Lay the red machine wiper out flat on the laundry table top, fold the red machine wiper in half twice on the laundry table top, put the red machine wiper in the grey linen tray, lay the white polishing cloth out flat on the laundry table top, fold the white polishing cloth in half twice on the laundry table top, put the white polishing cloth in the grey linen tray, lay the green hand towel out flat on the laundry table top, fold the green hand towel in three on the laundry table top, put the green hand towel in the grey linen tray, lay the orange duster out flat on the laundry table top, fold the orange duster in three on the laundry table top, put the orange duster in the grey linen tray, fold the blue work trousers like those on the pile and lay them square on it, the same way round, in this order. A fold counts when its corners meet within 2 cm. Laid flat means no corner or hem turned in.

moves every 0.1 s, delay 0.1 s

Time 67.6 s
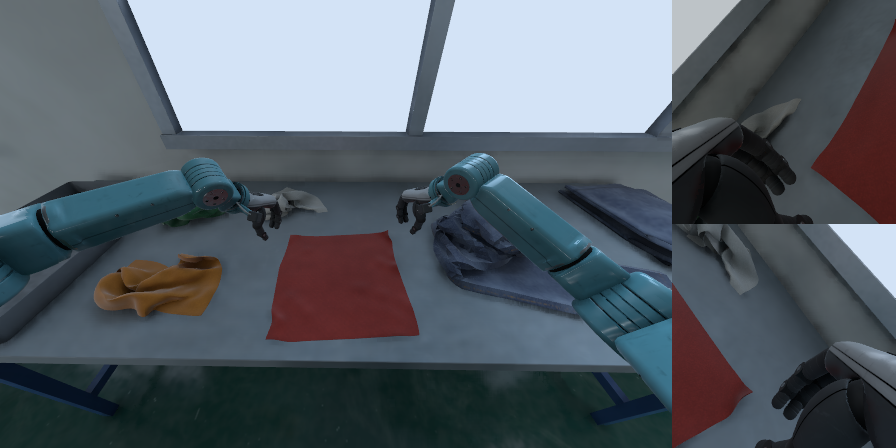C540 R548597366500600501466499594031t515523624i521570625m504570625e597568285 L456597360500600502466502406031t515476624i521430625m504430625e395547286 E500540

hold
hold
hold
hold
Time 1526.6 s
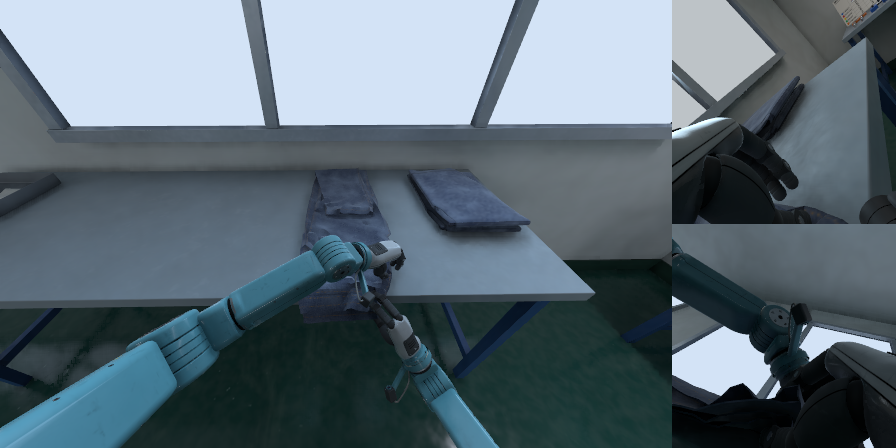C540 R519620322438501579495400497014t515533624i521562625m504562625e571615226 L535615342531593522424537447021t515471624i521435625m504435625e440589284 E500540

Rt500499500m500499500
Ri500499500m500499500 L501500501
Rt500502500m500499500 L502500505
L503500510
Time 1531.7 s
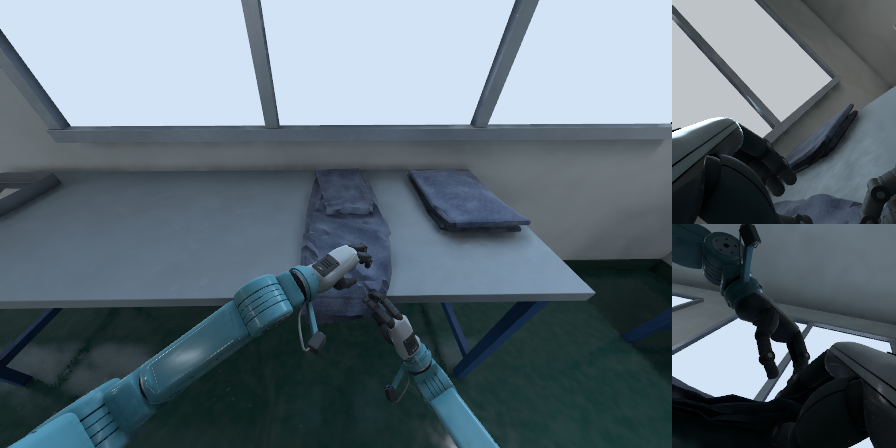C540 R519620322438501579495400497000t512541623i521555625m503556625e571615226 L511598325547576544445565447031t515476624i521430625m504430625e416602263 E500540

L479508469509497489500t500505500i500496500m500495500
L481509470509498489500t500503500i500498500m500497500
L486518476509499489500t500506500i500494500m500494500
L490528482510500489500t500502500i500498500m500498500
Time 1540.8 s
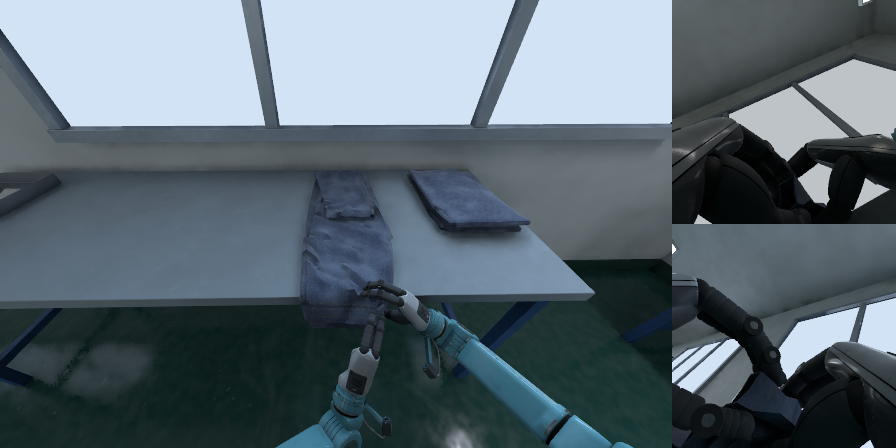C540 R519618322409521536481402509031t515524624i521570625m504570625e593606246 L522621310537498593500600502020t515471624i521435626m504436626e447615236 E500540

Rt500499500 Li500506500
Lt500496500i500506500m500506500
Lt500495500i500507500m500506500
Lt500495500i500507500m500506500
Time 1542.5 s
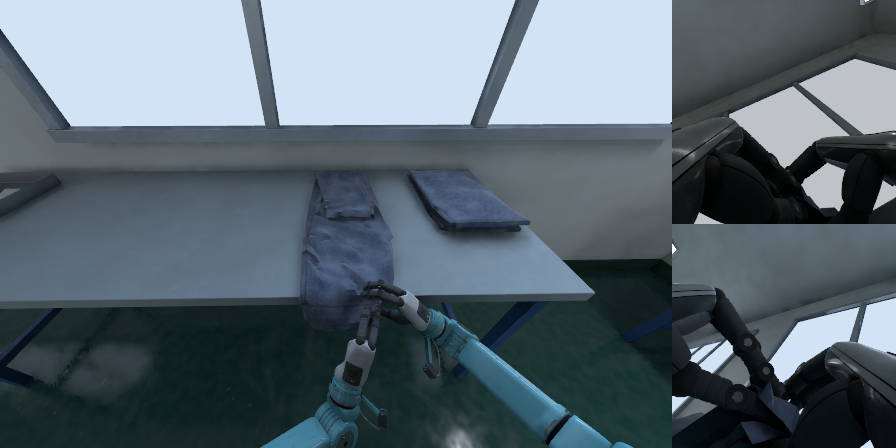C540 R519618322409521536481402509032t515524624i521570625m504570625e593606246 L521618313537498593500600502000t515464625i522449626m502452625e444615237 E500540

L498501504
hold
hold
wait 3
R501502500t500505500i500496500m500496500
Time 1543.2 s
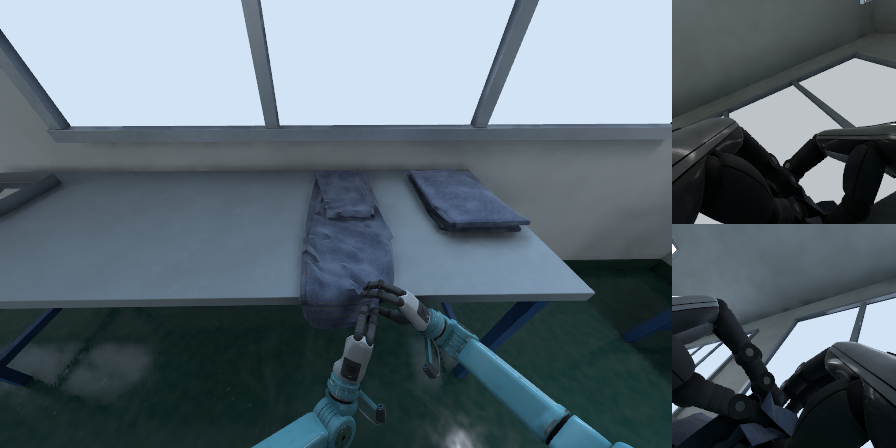C540 R519618322409521536481402509032t515523624i521570625m504570625e593606246 L520618314537498593500600502000t515464625i522449626m502452625e444615238 E500540

R503504500t500508500i500493500m500493500
R503505499t500512500i500488500m500489500
R501504499t501504499i500498500m500499500
Rt502514496i500492498m500496499
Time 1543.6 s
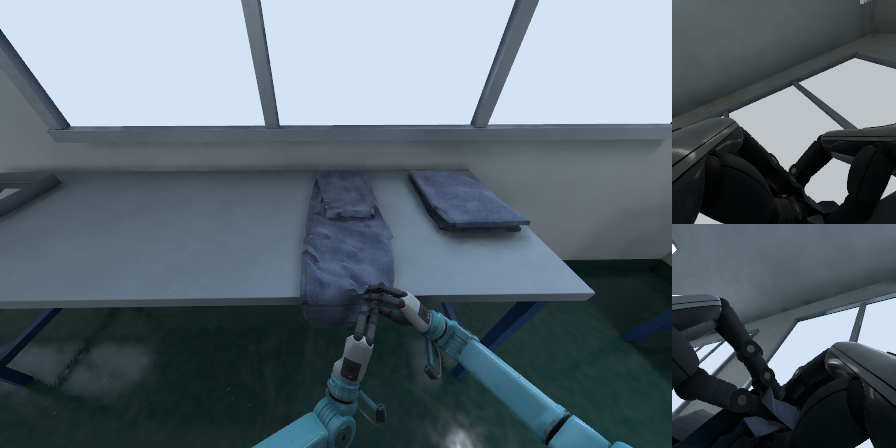C540 R520620322409521537481402509014t515532625i521561625m504562625e593606246 L520618314537498593500600502000t515464625i522449626m502452625e444615238 E500540

R500501500t503524491i499486495m500493497
Rt503527489i499482493m500490496
Ri499486494
hold
Rm500493497
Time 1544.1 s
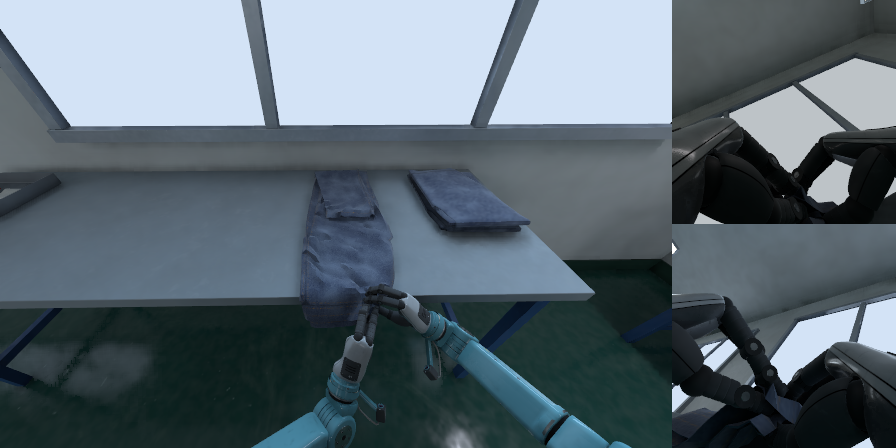C540 R520620322409521536481402509003t516540622i520557624m504559624e592606246 L520618314537498593500600502000t515464625i522449626m502452625e444615238 E500540

Rt503522490i500485494
hold
Rm501492497
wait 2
Rt502523490i499484494
hold
Ri499484493m500492497
L500499500t504470487i497519491m502507495
Rm500491497 L500497500t502483494i499506498m502500498
Rt503524489i500484493 L500495500t501494498i499499499m502495499
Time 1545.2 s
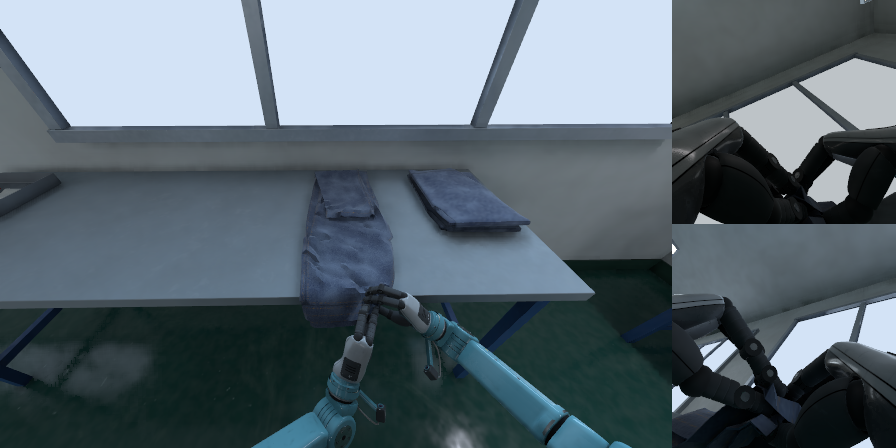C540 R520620322409521536481402509003t515540623i520557625m504558625e592606246 L520618314537498593500600502000t515463625i522449626m502451625e444615238 E500540

L500494500t500505499i499495498m501488500
L498495494t500501500i499493500m501494501
Ri501483493 L495496483t500506500i499490497m500491501
R500500500 L493498476498501501500t500502500i500493499m500498500
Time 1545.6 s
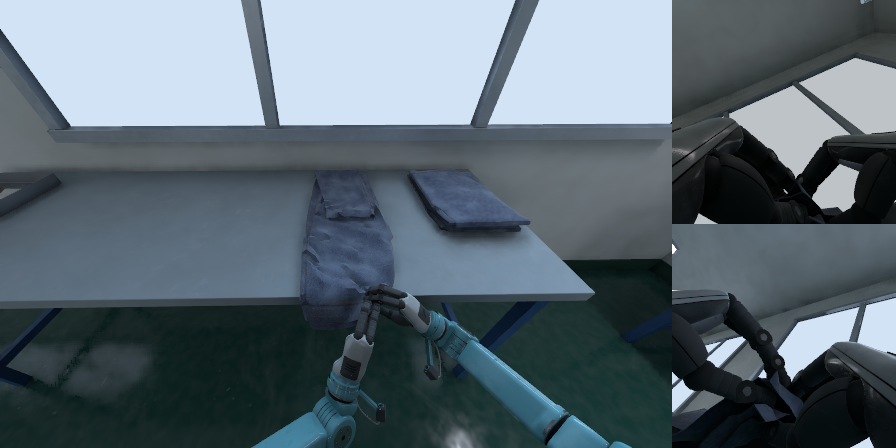C540 R520620322409521536481402509003t515540623i519557625m504558625e592606246 L519616313537498593500600502008t515465624i521444626m504441625e443615237 E500540

L491499477494503502500t500508499i500492500m500494500
Rm501491496 L490499481492504502500t500503500i500497501m500497500
Rt502525489 L489499482491505502500t500507500i500493501m500492500
L487500485491506503500t500504500i500497500m500496500e471496485
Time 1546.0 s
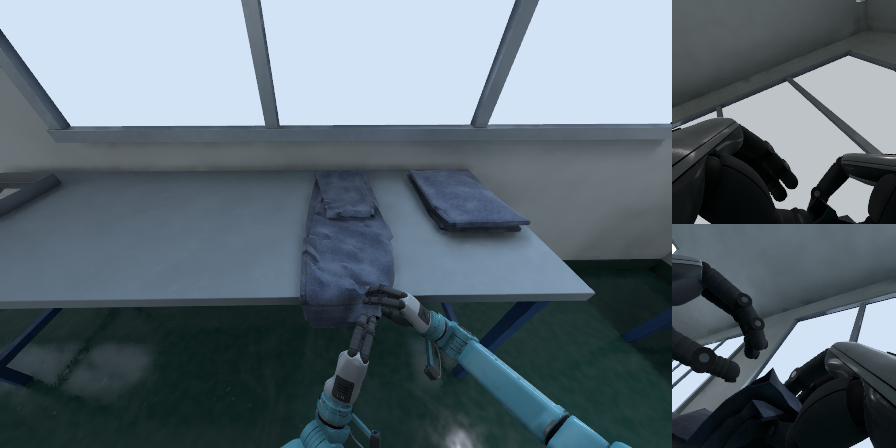C540 R520620322409521536481402509003t517539623i523556625m504558625e592606246 L516615304540506591498600494021t515471624i521435625m504436625e435616228 E500540

L483501491491507504500t500508500i500492500m500492500e467494492
L479503496492508505500t500503500i500498500m500497500
L478503497492509505500t500507500i500493500m500493500
L478503497491509505500t500503500i500497500m500497500
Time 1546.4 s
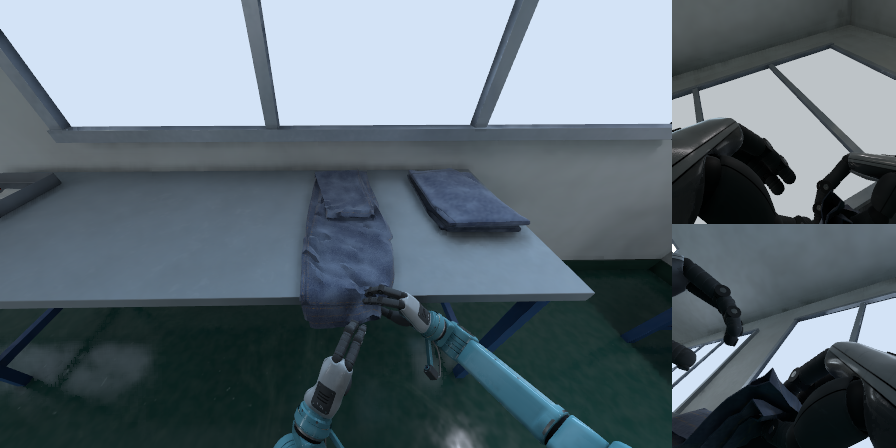C540 R520620322409521536481402509003t517540623i524557625m505558625e592606246 L510617300548520585491598482035t515478624i521428625m504428625e421614223 E500540

L478503496491509505500t500508500i500492500m500492500
L483503496494507504500t500509500i500492500m500492500
hold
hold
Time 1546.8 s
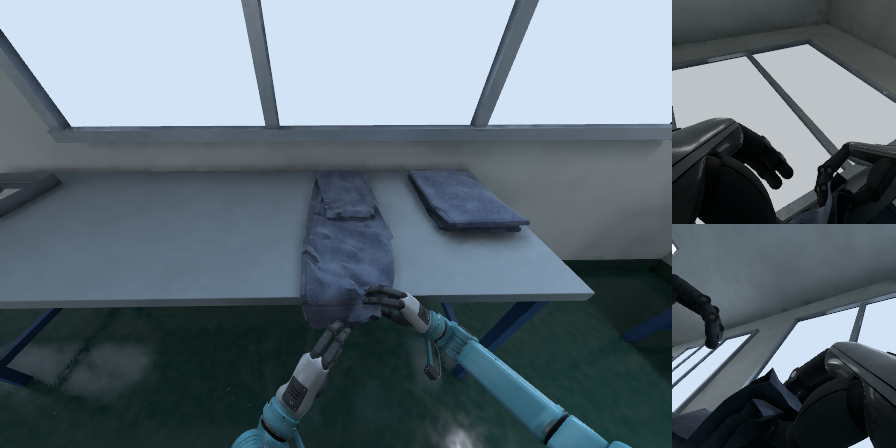C540 R520620322409521536481402509003t517540623i524557625m505558625e592606246 L501618298556534575481594472050t515485624i521420625m504420626e408609222 E500540

hold
hold
hold
hold
L482503503501503499500t501502500i500498500m500498500
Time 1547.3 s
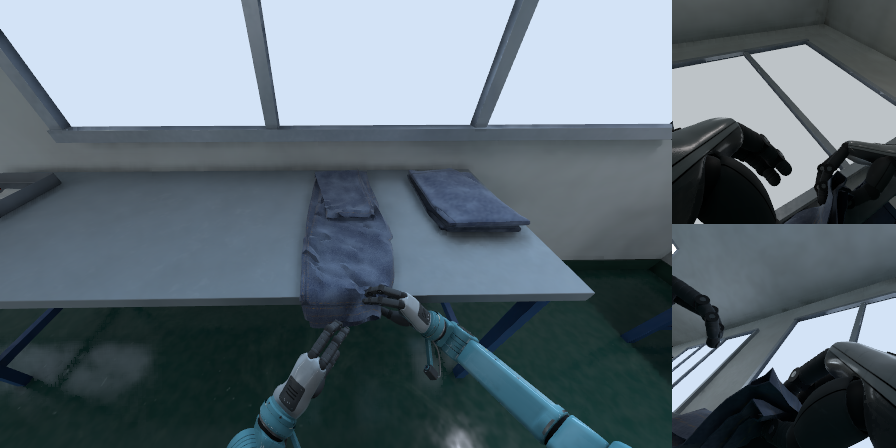C540 R520620322409521536481402509003t517540623i524557625m505558625e592606246 L501618298556534575481594472057t515489624i521417625m504417625e407609222 E500540

L465506506502506498500
L458508507502507498500t500503500i500496500m500497500
L460508507502508498500i500498500
L462506515503511497500t500504500i500496500m500496500
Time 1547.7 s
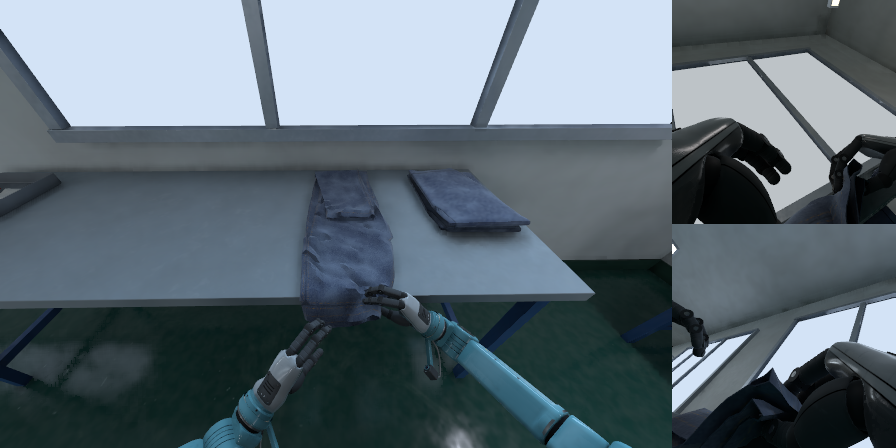C540 R520620322409521536481402509003t517540623i524557625m505558625e593606246 L490620299562531572481595475061t515491624i521415625m504415625e396603228 E500540

L463505525503515496500t500503500i500498500m500497500
L463505530503518496500t500504500i500496500m500496500
L466505530503517497500
L481504527502513498500t500503500i500497500m500497500
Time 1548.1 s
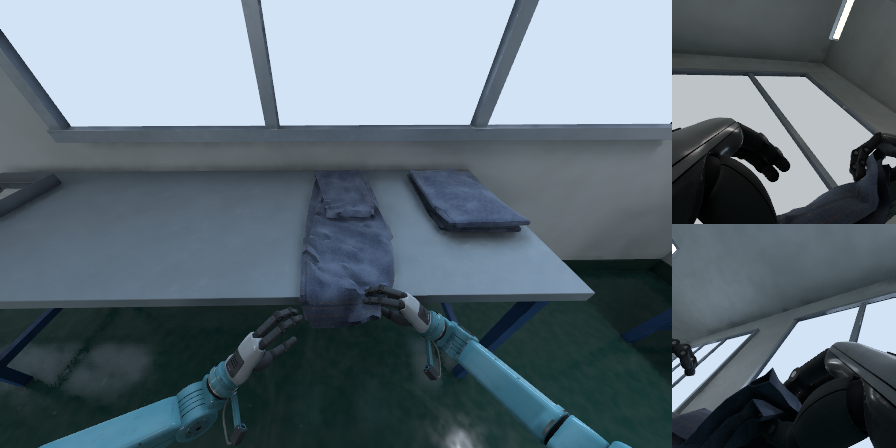C540 R520620322409521536481402509003t517540623i524557625m505558625e592606246 L472623309579524557481597485070t515496624i521411625m504411625e388592245 E500540

L496502525500508498500
L504501524500505499500
L504500522500504499500
L503500515
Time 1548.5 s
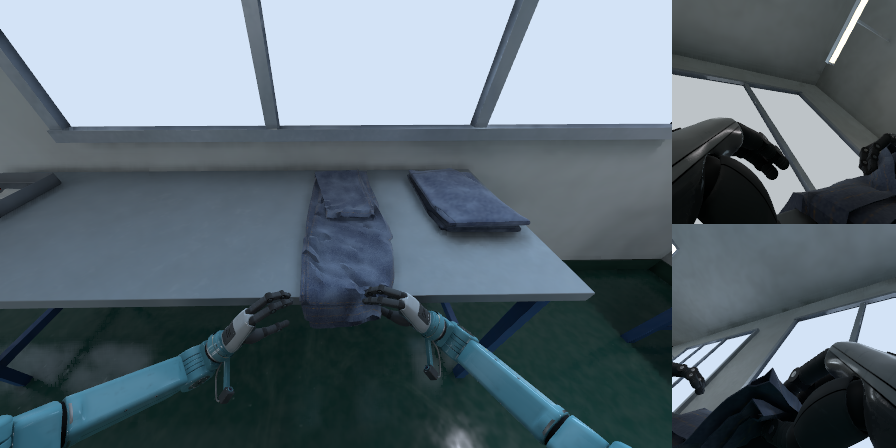C540 R520620322409521537481402509003t517540623i524557625m505558625e592606246 L470623319586521547482598489074t515498624i521409625m504409625e393593254 E500540

hold
hold
hold
L506499505
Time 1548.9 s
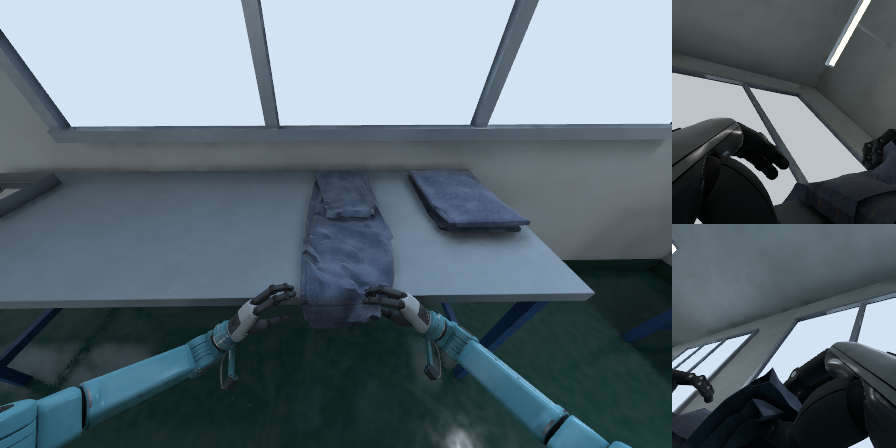C540 R520620322409521536481402509003t517540623i524557625m505558625e592606246 L471623322586521546482598489074t515498624i521409625m504409625e394593255 E500540

L512498511
L516498513
L517498512
L524499509e513503512
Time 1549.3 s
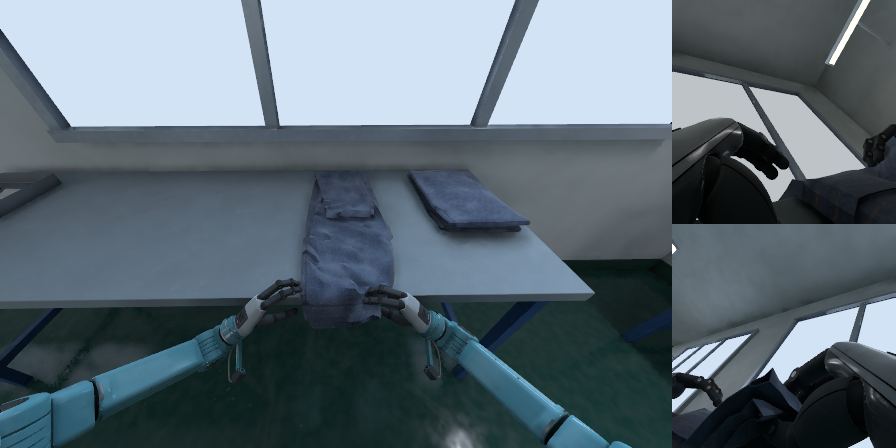C540 R520620322409521536481402509003t517540623i524557625m505558625e592606246 L475623325586521546482598489074t515498624i521409625m504409625e397594257 E500540

L529499505t500499500i500502500m500502500e514505510
L521499497t500496500m500501500
L508497489t500498500m500502500
L500496487t500496500i500505500m500505500
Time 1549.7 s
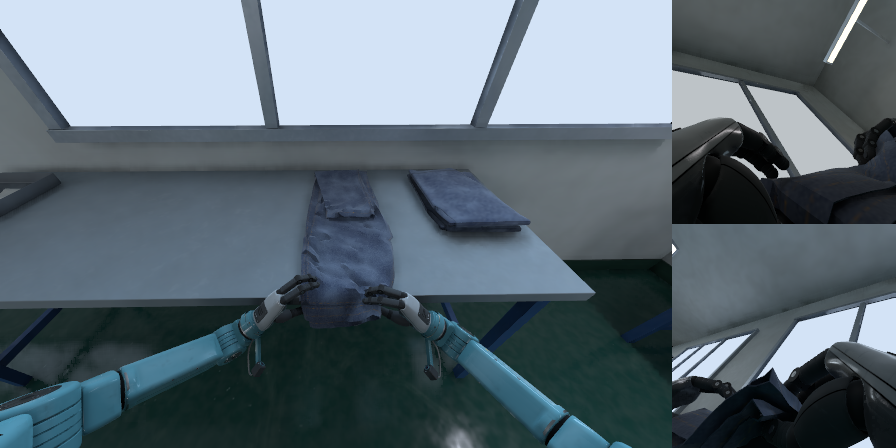C540 R520620322409521536481402509003t517540623i524557625m505558625e592606246 L485622326586521546482598488071t515496624i521410625m504410625e401596260 E500540

L499495488t500493500i500507500m500508500
L498494490t500489500i500512500m500512500
L498493490t500489500i500512500m500512500
L498493492t500490500i500512500m500512500
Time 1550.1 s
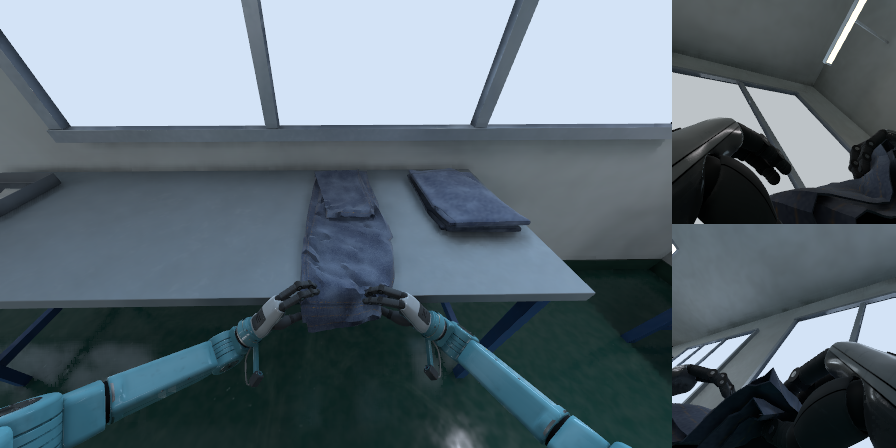C540 R520620322409521536481402509003t517540623i524557625m505558625e593606246 L485620322586521546482598488052t515487625i521420626m504420626e397595256 E500540

L498494495t500490500i500505500m500505500
L498496497t500491500i500506500m500506500
Lt500498499i500504499m500503499
Lt501490498i500511498m500507499
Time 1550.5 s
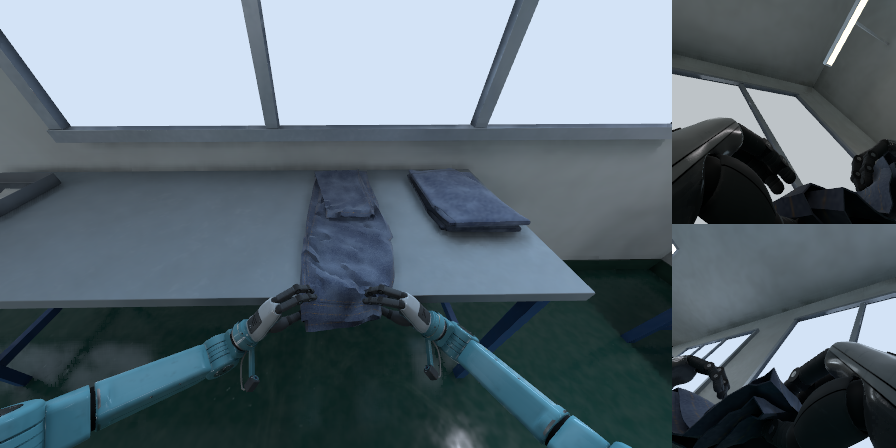C540 R520620322409521536481402509003t517540623i524557625m505558625e593606246 L484618320586521546482598488032t515477625i521430626m504430626e395594255 E500540

Lt500499500i500501500m500501500
Lt501491498i500504499m500502499
Lt500501501i500496501m500499501
hold
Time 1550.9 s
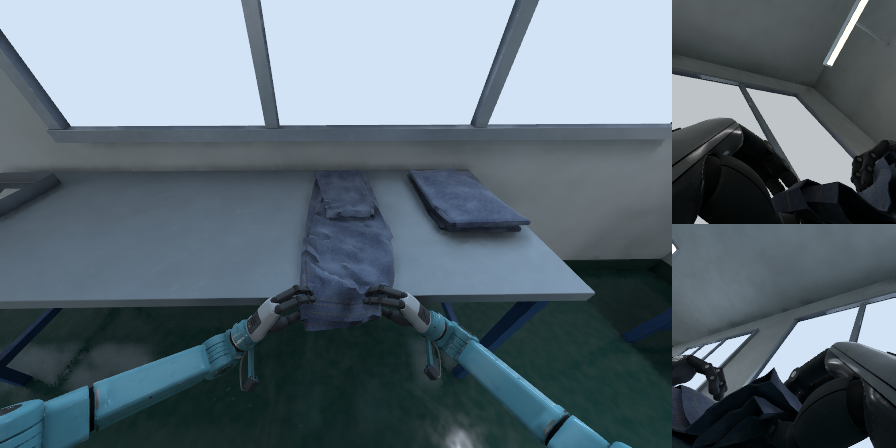C540 R520620322409521536481402509003t517540623i524557625m505558625e593606246 L484618320586521546482598488024t515473624i521435625m504433625e395594255 E500540

Lt499504501m500499501
hold
Lt500501500
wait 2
Lt500499500
Lt500495500i500504500m500505500
L499502500t500494500i500505500m500506500
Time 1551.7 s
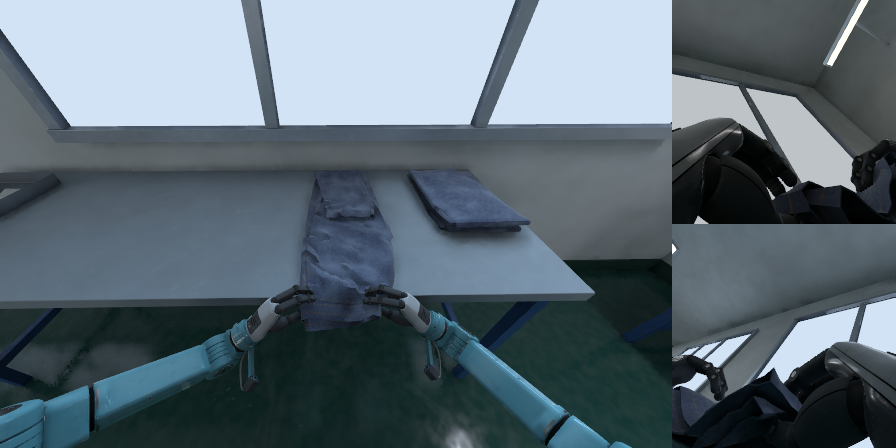C540 R520620322409521536481402509003t517540623i524557625m505558625e593606246 L484618320586521546482598488028t515475625i521432625m504432626e395594255 E500540

L499504501t500494500i500505500m500506500
L499506500t500494500i500505500m500506500
L499505500t500494500i500505500m500506500
Lt500494500i500505500m500506500
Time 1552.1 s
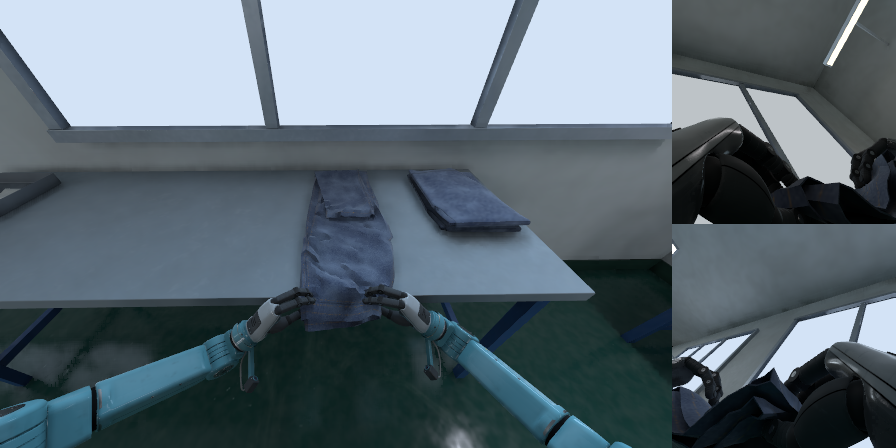C540 R520620322409521536481402509003t517540623i524557625m505558625e593606246 L483619320586521546482598488014t515469625i521439626m504440626e396595255 E500540

Lt500494499i500506500m500507499
Lt500493499i500506500m500507499
Lt500493499i500506499m500507499
Lt500497499i500507499m500507499
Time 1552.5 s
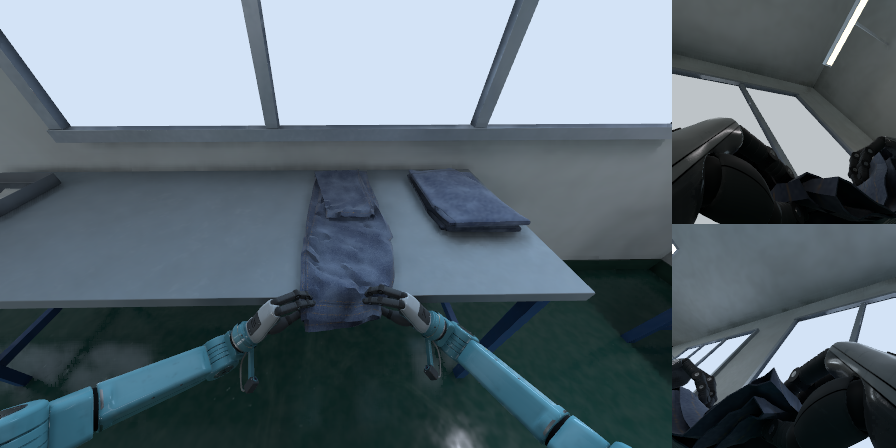C540 R520620322409521536481402509003t517540623i524557625m505558625e593606246 L483620320586521546482598488005t515465625i521445626m504446626e396595255 E500540

Lt500498499i500507499m500503499
Li500507499
Lt501488497i499506498m501506497
Lt502477493i498511495m501510496
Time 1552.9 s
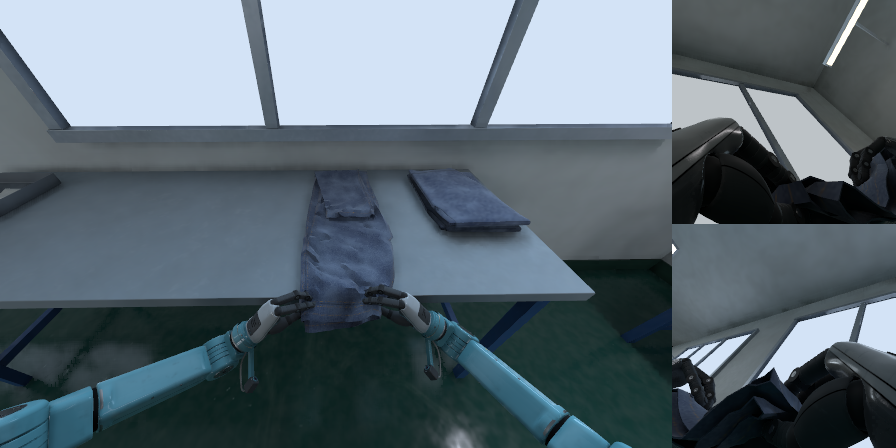C540 R520620322409521536481402509003t517540623i524557625m505558625e593606246 L483620320586521546482598489005t515468626i522449626m503447627e396595255 E500540

Lt503467486i498517491m501513493
Lt504466485i498519490m501513493
hold
hold
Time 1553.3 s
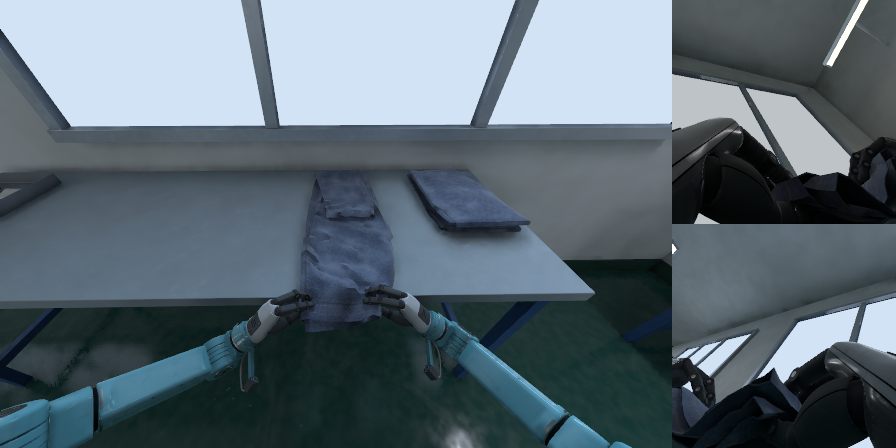C540 R520620322409521536481402509003t517540623i524557625m505558625e592606246 L483619320586521546482598489002t515465625i522449626m501448626e396595255 E500540

L499501500500500500500i497519491
R500498500498500500500 L499499500498500500500
R501494499494500500500 L499494500495500500500m504513493
R501490498492500500500 L499490500492500500500
R501487497491500499500 L500488499490500499500
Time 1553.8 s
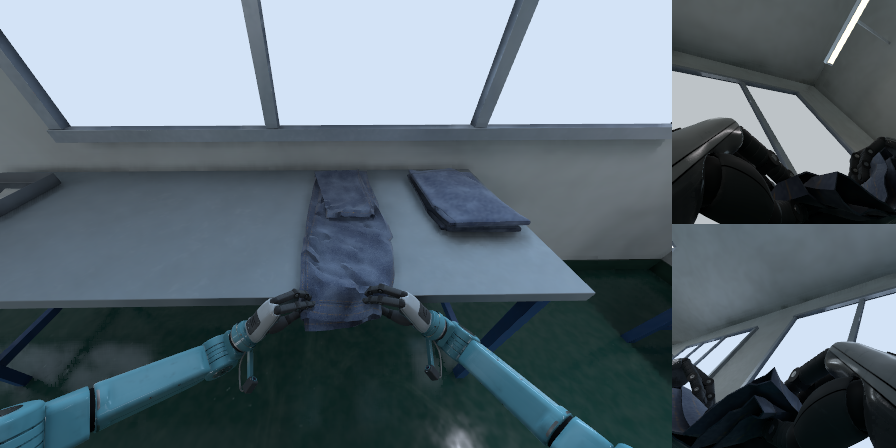C540 R520618322409523535481403515003t517540623i524557625m505558625e595605244 L483618320586523545482597484002t515465625i522449626m506448627e394593254 E500540

R500484497490500499500 L500485498489501499500
R500479496488501500500 L499478496488501499500
R499474495486501500500 L498473495487500499500
R499472494486501500500 L498472495486500499500
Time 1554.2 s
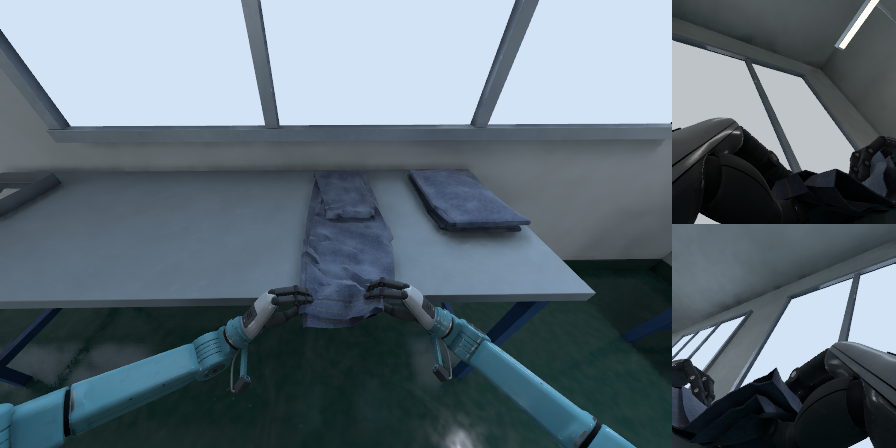C540 R520611320410529532480407530003t516540623i524557625m505558625e603601241 L483611318587529540483593468002t516465625i522449626m509448627e387589252 E500540

R499472494485501500500 L499471495485501499500
R499470495484501499500 L499469497484501499500
R499467495484500499500 L499468497483501499500
R499467496483500500500 L498468498483501499500e488486494
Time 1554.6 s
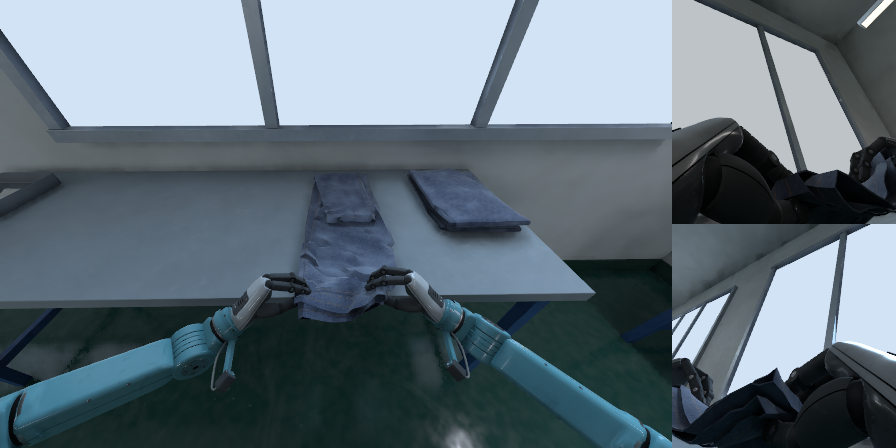C540 R519601318410536526480415549003t516540623i524556625m505558625e610595240 L483600317587536533484585451002t516465625i522449625m509448627e382584249 E500540

R499470496484501500500 L498470498484500499500e491491492
R499475497487501500500 L498474498487500500500e496500490
R500479497489500500500 L500477497489501500500e505515484
R500478498488500500500m500490496 L501476498489501499500e519534477
